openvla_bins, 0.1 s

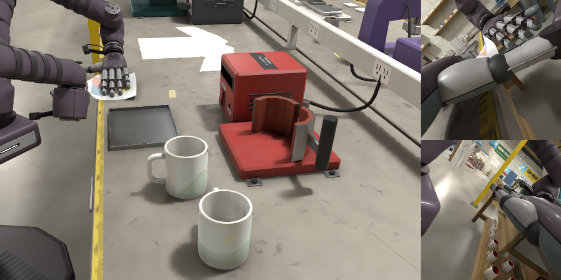R -395 -49 1182, -14 55 83, -22 -83 51, 32, tips 61 118 82, 27 160 110, 4 170 117, -18 161 111, -42 136 96. L -307 -126 1285, 7 98 17, -16 -15 98, 114, tips 139 3 33, 27 -161 109, 5 -173 114, -18 -161 111, -41 -136 96. Camera 1366, 3 -86 -50

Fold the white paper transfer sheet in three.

130 124 126 128 128 128 71 128 128 128 128 128 128 128 128 128 128 128 128 128 128 128 128 128 128 128 128 128 255 128 128 128 128 128 128 128 128 128 128 128 128 128 128 128
